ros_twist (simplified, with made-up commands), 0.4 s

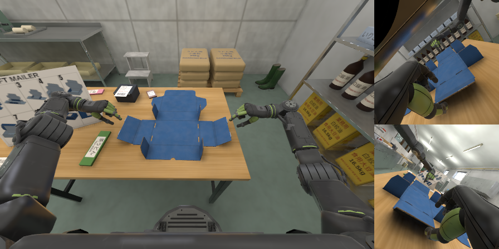R 507 -234 89, 2 67 -75, 3 75 67, 32, tips 15 14 125, 15 78 125, 7 44 75, -9 40 66, -22 39 59. L 521 356 87, -2 -53 -85, 2 85 -53, 30, tips 15 -15 124, 15 -78 125, 6 -43 74, -10 -40 66, -22 -39 60. Base. Head 0 49. Camera 101 0 537, 66 0 -75, 0 -100 0

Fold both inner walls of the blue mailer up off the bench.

right_twist: {linear: {x: -0.004, y: 0.009, z: -0.035}, angular: {x: 0.08, y: 0.01, z: 0.02}}
right_gripper: {position: 0.007}
right_thumb: {thumb_x: 0.003, thumb_y: 0.044, thumb_z: -0.008}
right_index: {index_x: 0.005, index_y: -0.042, index_z: -0.008}
right_middle: {middle_x: 0.000, middle_y: 0.000, middle_z: -0.005}
right_ring: {ring_x: -0.002, ring_y: 0.000, ring_z: -0.005}
right_little: {little_x: 0.002, little_y: 0.003, little_z: -0.005}
left_twist: {linear: {x: -0.009, y: 0.015, z: -0.031}, angular: {x: -0.19, y: -0.25, z: 0.17}}
left_gripper: {position: 0.025}
left_thumb: {thumb_x: -0.002, thumb_y: -0.003, thumb_z: 0.000}
left_index: {index_x: 0.000, index_y: 0.000, index_z: 0.000}
left_middle: {middle_x: 0.003, middle_y: 0.000, middle_z: 0.000}
left_ring: {ring_x: 0.000, ring_y: 0.000, ring_z: 0.000}
left_little: {little_x: 0.000, little_y: 0.000, little_z: 0.000}
cmd_vel: {linear: {x: 0.000, y: 0.000}, angular: {z: 0.000}}
head: {pan: 0.00, tilt: 0.00}
